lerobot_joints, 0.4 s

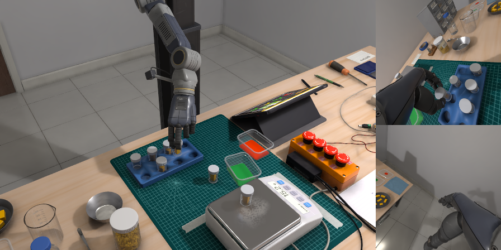R joints 10 84 -67 85 47 -97 62, 553 2 1233, 0 0 -100, 100 0 0, 96, tips 15 -12 123, 21 106 124, 4 106 125, -13 107 122, -28 104 102. L joints 64 -43 19 107 50 -37 -57, 119 376 849, 3 4 -100, -64 -77 -5, 24, tips 15 -28 124, 24 -68 125, 6 -68 125, -10 -43 56, -22 -42 51. Torso joints 742. Camera 526 1062 1516, -43 -67 -61, -83 55 -1
{"right_j1.pos": 10.2, "right_j2.pos": 84.4, "right_j3.pos": -67.0, "right_j4.pos": 84.8, "right_j5.pos": 46.6, "right_j6.pos": -97.4, "right_j7.pos": 62.4, "right_grip.pos": 100, "right_thumb_x.pos": 14.9, "right_thumb_y.pos": -12.0, "right_thumb_z.pos": 123.1, "right_index_x.pos": 21.1, "right_index_y.pos": 105.6, "right_index_z.pos": 124.2, "right_middle_x.pos": 3.9, "right_middle_y.pos": 106.3, "right_middle_z.pos": 125.3, "right_ring_x.pos": -12.6, "right_ring_y.pos": 106.7, "right_ring_z.pos": 121.6, "right_little_x.pos": -28.2, "right_little_y.pos": 104.3, "right_little_z.pos": 102.2, "left_j1.pos": 63.6, "left_j2.pos": -42.9, "left_j3.pos": 18.7, "left_j4.pos": 106.6, "left_j5.pos": 50.2, "left_j6.pos": -36.7, "left_j7.pos": -57.2, "left_grip.pos": 25, "left_thumb_x.pos": 15.0, "left_thumb_y.pos": -28.3, "left_thumb_z.pos": 123.8, "left_index_x.pos": 23.5, "left_index_y.pos": -67.5, "left_index_z.pos": 125.1, "left_middle_x.pos": 5.9, "left_middle_y.pos": -67.8, "left_middle_z.pos": 124.6, "left_ring_x.pos": -10.1, "left_ring_y.pos": -42.9, "left_ring_z.pos": 55.9, "left_little_x.pos": -22.0, "left_little_y.pos": -42.1, "left_little_z.pos": 50.7, "t1.pos": 741.8}

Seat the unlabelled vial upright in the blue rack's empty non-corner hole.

{"right_j1.pos": 10.2, "right_j2.pos": 84.5, "right_j3.pos": -66.9, "right_j4.pos": 84.8, "right_j5.pos": 46.6, "right_j6.pos": -97.5, "right_j7.pos": 62.4, "right_grip.pos": 100, "right_thumb_x.pos": 14.9, "right_thumb_y.pos": -12.0, "right_thumb_z.pos": 123.1, "right_index_x.pos": 21.1, "right_index_y.pos": 105.6, "right_index_z.pos": 124.3, "right_middle_x.pos": 3.9, "right_middle_y.pos": 106.3, "right_middle_z.pos": 125.3, "right_ring_x.pos": -12.6, "right_ring_y.pos": 106.7, "right_ring_z.pos": 121.6, "right_little_x.pos": -28.2, "right_little_y.pos": 104.3, "right_little_z.pos": 102.2, "left_j1.pos": 64.2, "left_j2.pos": -40.3, "left_j3.pos": 17.8, "left_j4.pos": 100.0, "left_j5.pos": 53.4, "left_j6.pos": -33.8, "left_j7.pos": -62.8, "left_grip.pos": 10, "left_thumb_x.pos": 15.9, "left_thumb_y.pos": -40.5, "left_thumb_z.pos": 120.2, "left_index_x.pos": 22.5, "left_index_y.pos": -60.3, "left_index_z.pos": 123.3, "left_middle_x.pos": 6.0, "left_middle_y.pos": -63.7, "left_middle_z.pos": 122.4, "left_ring_x.pos": -10.2, "left_ring_y.pos": -43.2, "left_ring_z.pos": 55.8, "left_little_x.pos": -21.6, "left_little_y.pos": -42.1, "left_little_z.pos": 50.6, "t1.pos": 741.2}
